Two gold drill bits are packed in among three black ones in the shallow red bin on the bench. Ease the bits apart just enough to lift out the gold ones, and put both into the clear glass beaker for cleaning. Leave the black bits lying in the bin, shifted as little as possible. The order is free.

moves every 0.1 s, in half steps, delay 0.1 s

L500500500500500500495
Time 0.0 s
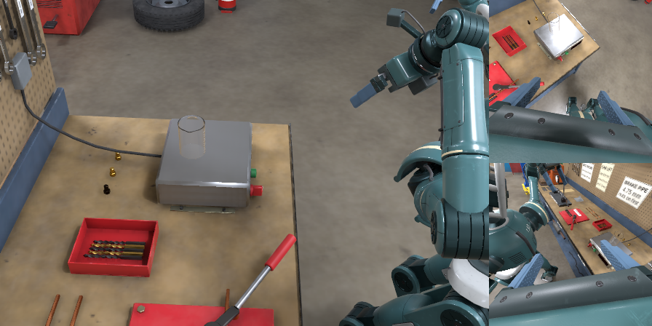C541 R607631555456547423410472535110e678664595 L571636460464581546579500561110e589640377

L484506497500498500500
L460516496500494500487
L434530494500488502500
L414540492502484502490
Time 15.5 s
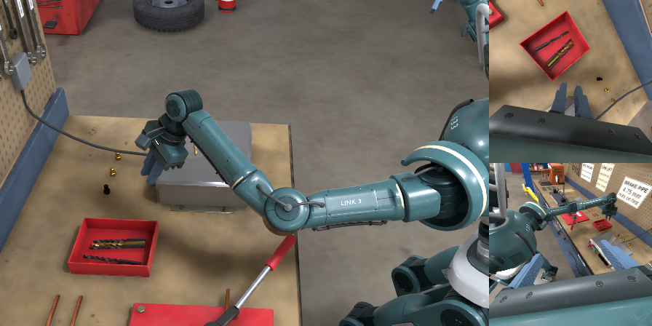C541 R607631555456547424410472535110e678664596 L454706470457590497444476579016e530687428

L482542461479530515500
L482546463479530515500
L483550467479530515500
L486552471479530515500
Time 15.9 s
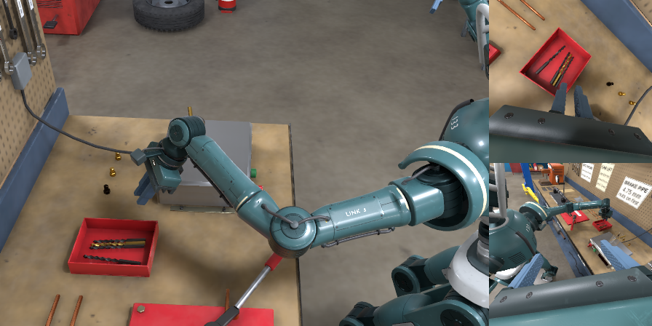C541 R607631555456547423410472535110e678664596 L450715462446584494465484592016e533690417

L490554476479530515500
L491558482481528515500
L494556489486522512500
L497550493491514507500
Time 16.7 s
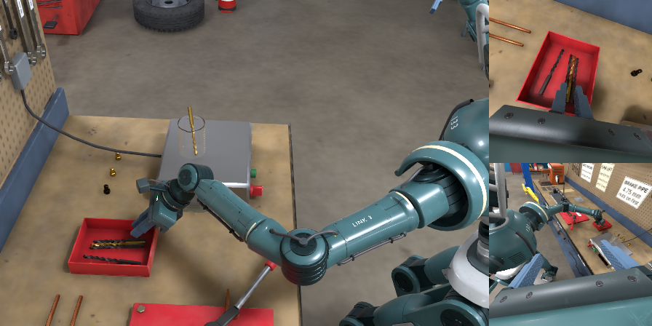C541 R607631555456547424410472535110e678664596 L447733456433574496494500600016e538693406

L495510507512498500500
L490520515524498502500
L489528517530498503500
L492528513530498503500
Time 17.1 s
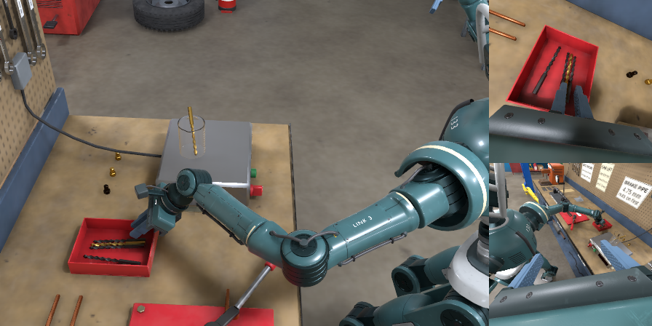C541 R607631555456547424410472535110e678664596 L445736458433574503493489599016e539693406

L495526507526498502500
L497520504518498501500
L498514500510500500500
L500510498
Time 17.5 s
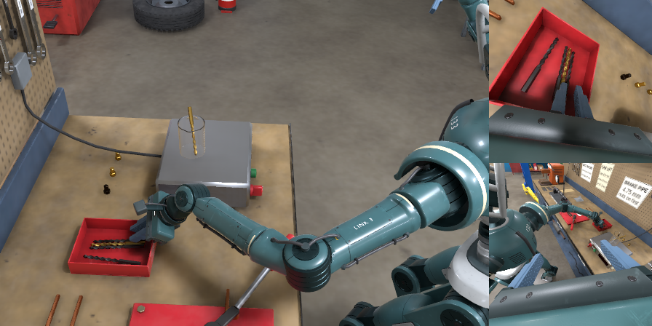C541 R607631555456547424410472535110e678664596 L444741459432572514491473596016e540694404

L501506492
L502508488
L501508484
L501508482496500499500
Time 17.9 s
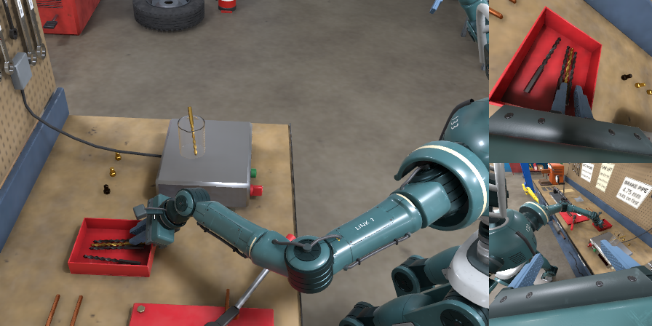C541 R607631555456547424411472535110e678664596 L445741457431571515492472596016e541694402

L502502488482500497500
L501496496468500497500
L500492500462500498500
L501496496462500498500
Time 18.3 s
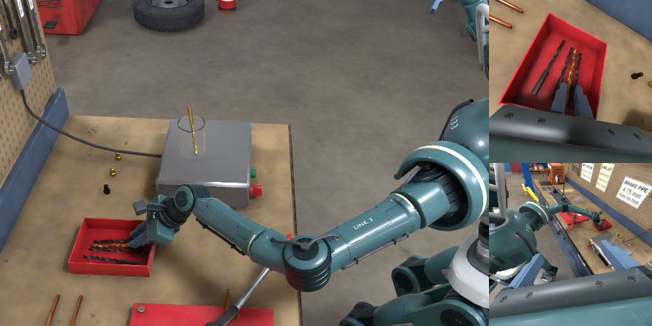C541 R607631555456547424410472535110e678664596 L445741455432574504492487599016e540694404

L499498492462500496500
L500498490462498496500
L501498494462498498500
L501502496466500499500
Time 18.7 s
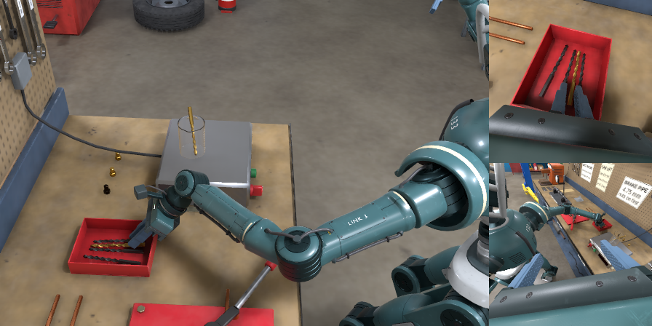C541 R607631555456547424410472535110e678664596 L445741454434574483491514599016e537696411

L500504498478500499500
L500506500
L499506506
L498506512
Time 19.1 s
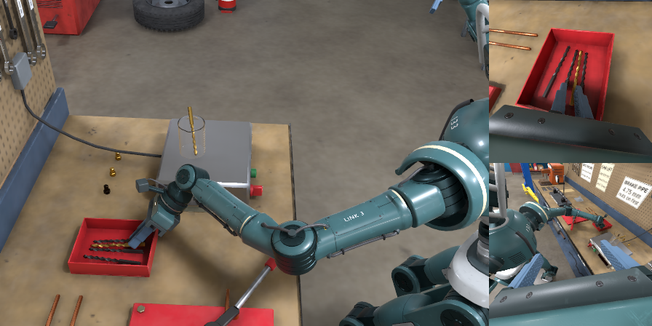C541 R607631555456547424410472535110e678664596 L445741454435571474491527596016e535698416

L498508514506500499500
L500512514512500500500
L499508506522500501500
L500506500530500503500
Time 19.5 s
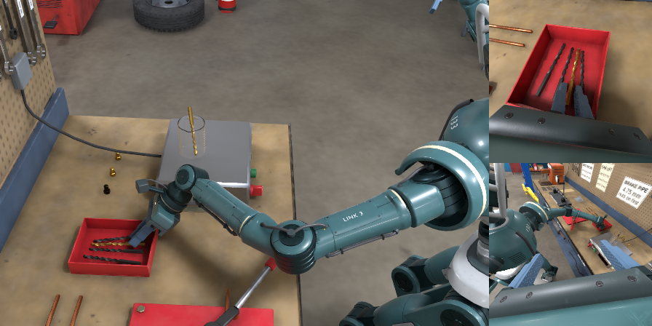C541 R607631555456547424410472535110e678664596 L445743456435573478491522597016e535699417

L501504496532500503500
L500504498528500502500
L500502500518500501500
hold
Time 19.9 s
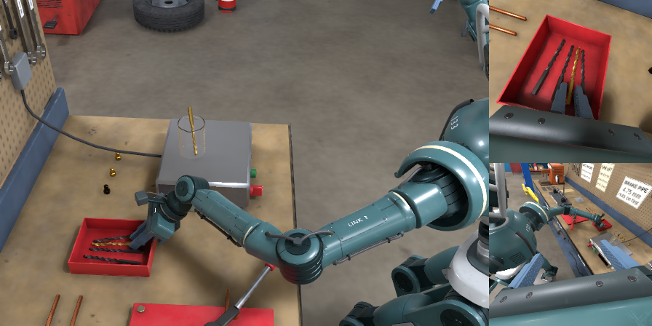C541 R607631555456547424410472535110e678664596 L445744456433574493491501600016e537697410

hold
hold
L500500500500500500484
hold
hold
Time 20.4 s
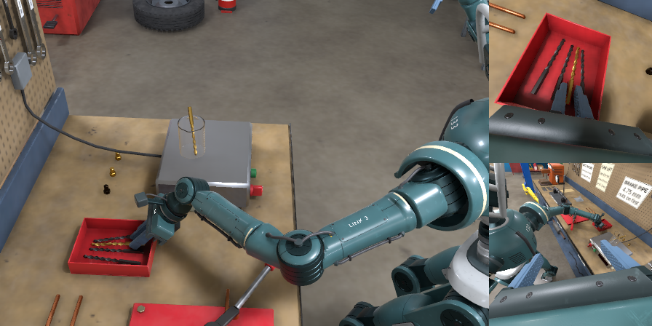C541 R607631555456547424410472535110e678664596 L445744456434575494491500600014e538697409

hold
L500494500
L500482498
L500456500
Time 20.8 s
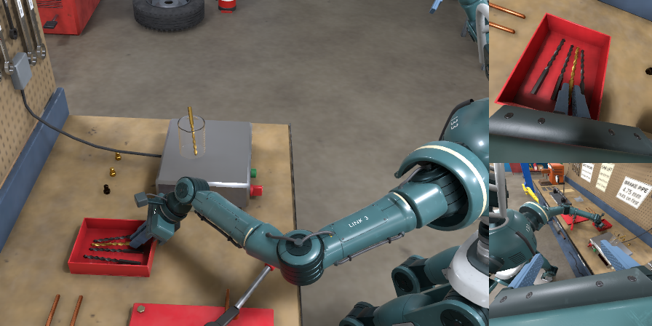C541 R607631555456547424410472535110e678664596 L445744456434575494491500600009e538697409

L500430500
L500432500
L500464500
hold
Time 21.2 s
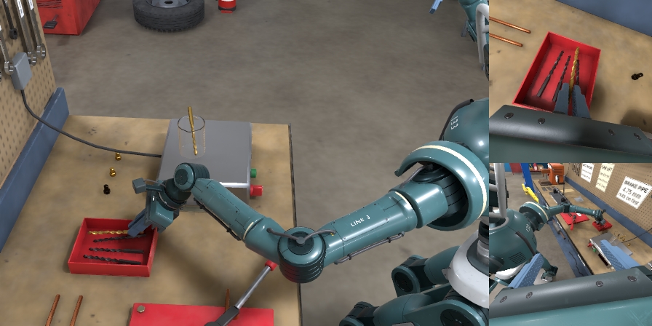C541 R607631555456547424410472535110e678664596 L445732456434575494491500600009e537694409

L498500500
hold
L500488500502496498500
L502468500509488495500
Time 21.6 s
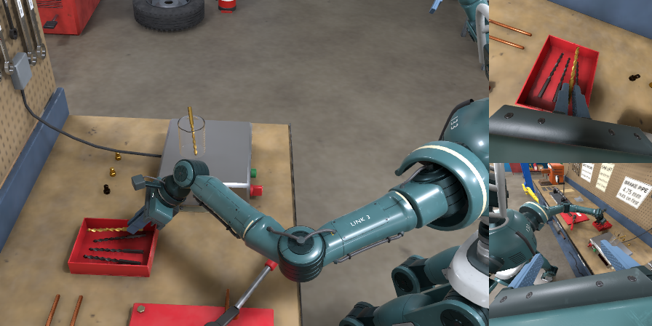C541 R607631555456547424410472535110e678664596 L445731456434575494491500600009e537694409

L501448504518480491500
L503436509522474487500
L506432513523472485500
L507434517523472485500
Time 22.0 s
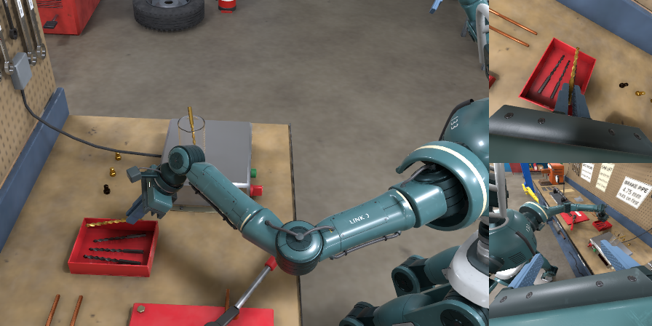C541 R607631555456547424410472535110e678664596 L445722457439579494478490597009e536692412

L508436524525472486500
L510438528525470486500
L513438530523470485500
L515440535523472485500
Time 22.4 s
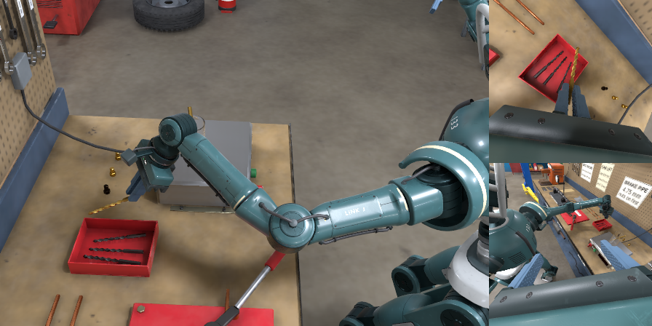C541 R607631555456547424410472535110e678664596 L447708461449586497457477587009e532689422

L514442537522472487500
L516446541524472488500
L517450543525470486500
L517452545523472485500
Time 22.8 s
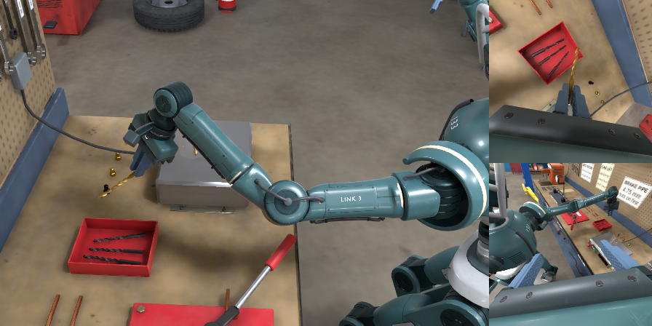C541 R607631555456547424410472535110e678664596 L450696469458591503438469572009e530682433

L518452550523472485500
L520454552522472487500
L522458552524472488500
L522462554525472486500
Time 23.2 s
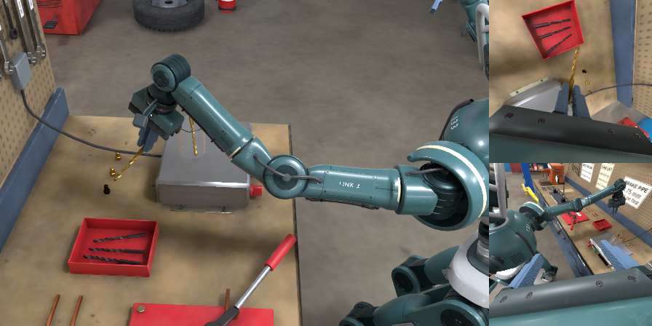C541 R607631555456547424410472535110e678664596 L454686479467594511421466552009e529674443

L521464556525472486500
L523466560525472486500
L523468560525472486500
L522472562523470485500
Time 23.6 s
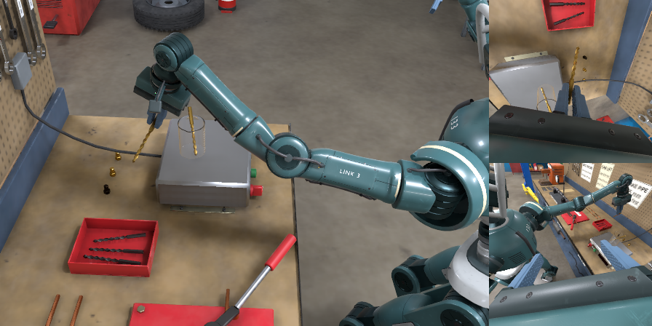C541 R607631555456547424410472535110e678664596 L459678491473594521410468528009e531667452

L524474563523470485500
L526478565525472486500
L526482565525472486500
L526486567525472486500
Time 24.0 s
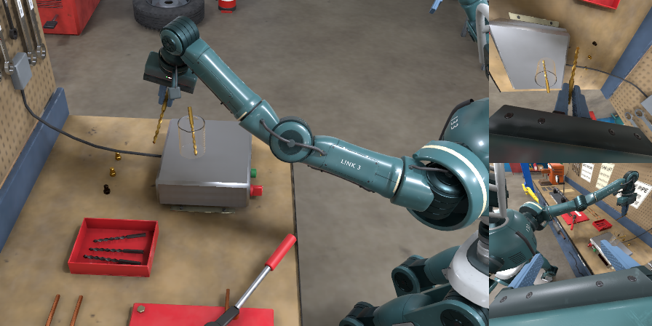C541 R607631556456547424410472535110e678664596 L464673504478592532403476503009e533664458

L525490569525472486500
L527494569525472486500
L524498563522474487500
L520502552518480489500
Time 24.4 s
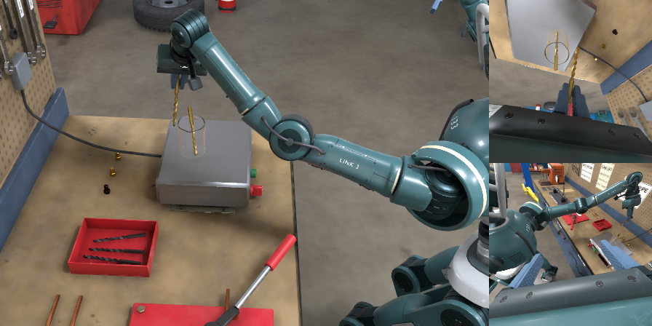C541 R607631555456547424410472535110e678664596 L470671518479588543403487480009e533666462

L513502534513486492500
L506500515
L502500502
hold
